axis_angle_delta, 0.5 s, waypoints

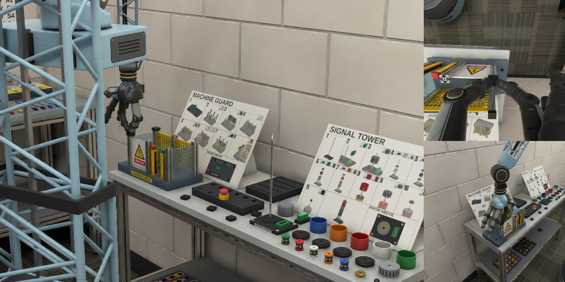R 768 364 175, 1 2 -100, 37 93 2, 5, tips 0 -16 175, 30 115 165, 0 13 177, -30 115 165. Camera -1179 -1018 802, 85 45 -28, 47 -88 0

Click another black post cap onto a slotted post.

position: -0.1 -0.2 1.3; gripper: 1.7; thumb: 0.0 -0.5 0.1; index: 0.0 1.0 -0.8; middle: 0.0 0.7 0.1; ring: 0.0 1.0 -0.8
